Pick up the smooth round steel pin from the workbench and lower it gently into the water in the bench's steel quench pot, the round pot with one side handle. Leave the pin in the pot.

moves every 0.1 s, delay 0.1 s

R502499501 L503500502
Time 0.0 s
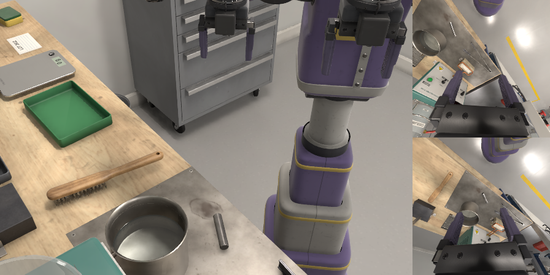C541 R508605427500600500599500487068e475583464 L550585382500600500599500488068e593561411

R502501501 L503502502
R501507501e500509499 L502508503e497509501
R501515502e500517498 L502516503e497517501
R501521501e500522499 L502522502e498522499
R502526501e500522501 L503526502e502525496
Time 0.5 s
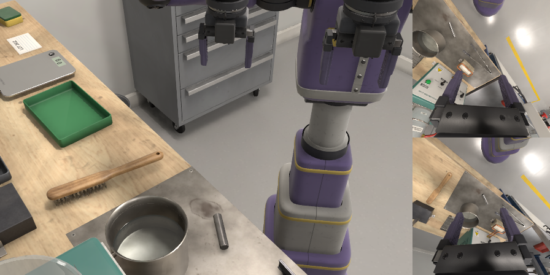C541 R508612427500600500599500488068e475589464 L550591382500600500599500487068e593568410

R502525501e500521501 L503525502e501524496
R502519501e500520498 L503520502e498521499
R502518502e500520498 L502519503e497520500
R501519502e500521498 L502521503e498521499
R501519501e500521498 L502520502e498521499
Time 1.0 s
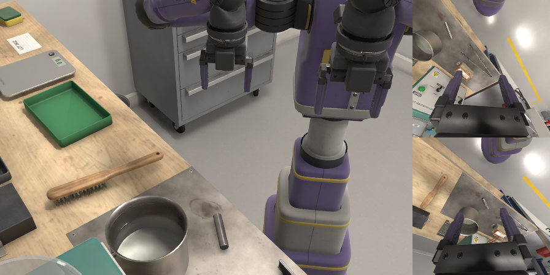C541 R508624427500600500599500488068e475600464 L550604382500600500599500488068e595580408

R502518501e500520497 L502518502e497519499
R502517501e500519498 L502517502e498518499
R501515501e500517498 L503515503e498516500
R501509502e500517495 L503510503e495513503
hold
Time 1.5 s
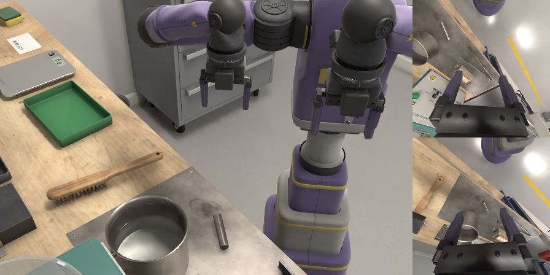C541 R508633427500600500599500487068e475608464 L550612382500600500599500487068e595588407

hold
hold
L502501502
hold
R501502498
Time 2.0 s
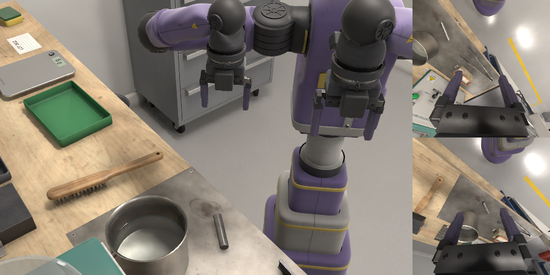C541 R508633427500600500599500488068e475611463 L550613382500600500599500488068e594589408

R501508490500499500500
R500515481500497500500
R499523472501495500500
R499528467502493500500
R499531466502491501500
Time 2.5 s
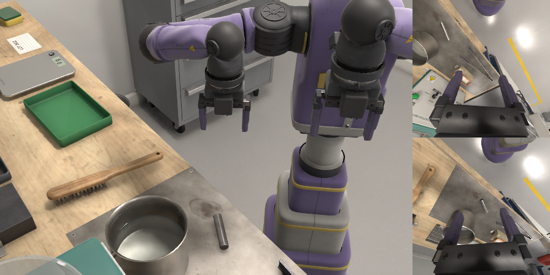C541 R507643414501600503600500495068e476616455 L550613382500600500599500488068e594589408

R499532466501491501496
R499534467501491500500
R499535469501491500495
R498535472500492501500
R498532477500493501500
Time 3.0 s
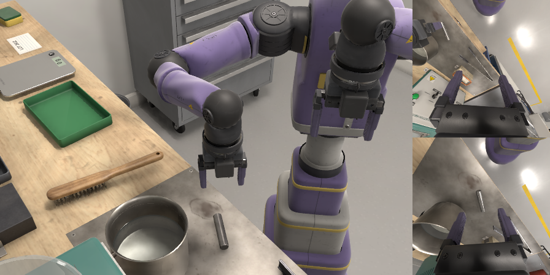C541 R506662396500600507599499511060e482625443 L550613382500600500599500488068e594589408

R499526486500496501500
R501519493
R501512497
R501506500499499500503
hold
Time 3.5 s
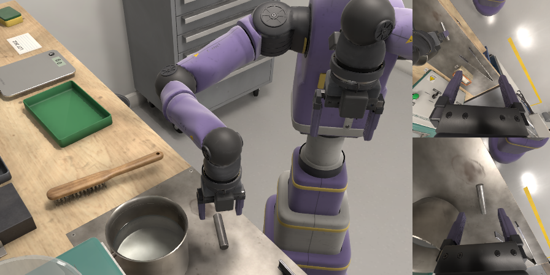C541 R505671392499600507599500515060e484628440 L550613382500600500599500487068e594589408

hold
R502499501500500500495
hold
R501499501
hold
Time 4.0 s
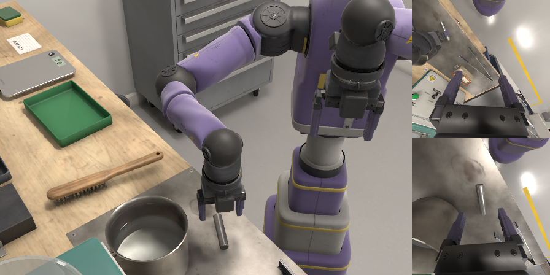C541 R506672392499600507599500516058e484628440 L550613382500600500599500488068e594589408

hold
hold
hold
hold
R503499502
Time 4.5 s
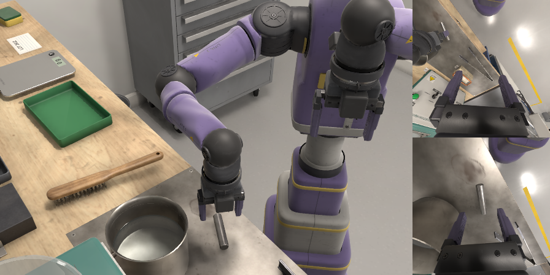C541 R505672392499600507599500516058e484628440 L550613382500600500599500488068e594589408

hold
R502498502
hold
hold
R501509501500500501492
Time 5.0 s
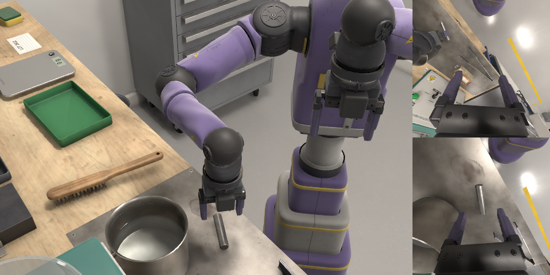C541 R506671392499600507599500516058e484628440 L550613382500600500599500488068e594589408

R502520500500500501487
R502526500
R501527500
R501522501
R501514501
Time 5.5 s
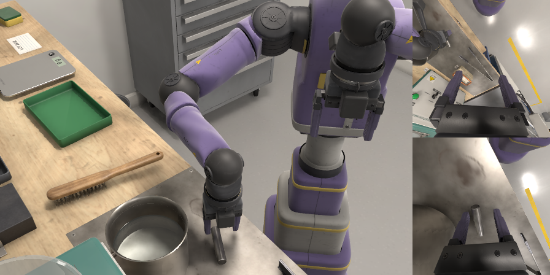C541 R506685391499600507599500516045e486633440 L550613382500600500599500488068e594589408

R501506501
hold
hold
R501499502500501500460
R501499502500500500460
